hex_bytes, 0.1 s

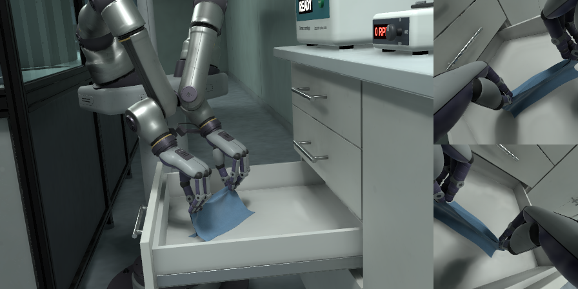R -78 406 1106, 0 100 -1, 89 0 -46, 0, tips 17 43 137, 23 56 138, 6 53 137, -12 53 134. L 10 407 1247, 0 100 -1, -83 1 55, 0, tips 16 -43 138, 23 -55 138, 5 -53 138, -12 -53 134. Camera 960, -2 23 97, 100 7 0

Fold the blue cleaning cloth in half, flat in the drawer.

8477577B07FB8087E6FFF8008008008008008008008008008008008007C88B97B78037FE7E7FFF800800800800800800800800800800800800
